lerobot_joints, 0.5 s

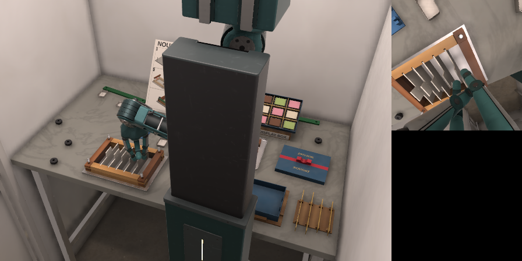R joints -103 5 107 -38 -96 -122, 68 346 82, 2 -3 -100, -82 -57 0, 31, tips 0 34 136, 16 9 162, -16 9 162. Torso joints 796. Base. Camera -785 -247 1012, 71 31 -63, 40 -92 0
{"j1.pos": -103.3, "j2.pos": 5.5, "j3.pos": 107.3, "j4.pos": -37.7, "j5.pos": -96.3, "j6.pos": -121.8, "grip.pos": 21, "thumb_x.pos": 0.0, "thumb_y.pos": 34.3, "thumb_z.pos": 135.9, "index_x.pos": 15.6, "index_y.pos": 9.0, "index_z.pos": 162.0, "middle_x.pos": -15.9, "middle_y.pos": 9.2, "middle_z.pos": 161.5, "t1.pos": 796.0, "forward.pos": 0.0, "left.pos": 0.0, "turn_left.pos": 0.0}

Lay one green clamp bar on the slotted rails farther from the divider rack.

{"j1.pos": -102.5, "j2.pos": 7.0, "j3.pos": 116.8, "j4.pos": -38.8, "j5.pos": -104.8, "j6.pos": -129.0, "grip.pos": 22, "thumb_x.pos": 0.0, "thumb_y.pos": 35.3, "thumb_z.pos": 135.3, "index_x.pos": 17.1, "index_y.pos": 9.3, "index_z.pos": 162.3, "middle_x.pos": -15.9, "middle_y.pos": 9.3, "middle_z.pos": 161.6, "t1.pos": 796.0, "forward.pos": -0.1, "left.pos": 0.0, "turn_left.pos": 0.0}
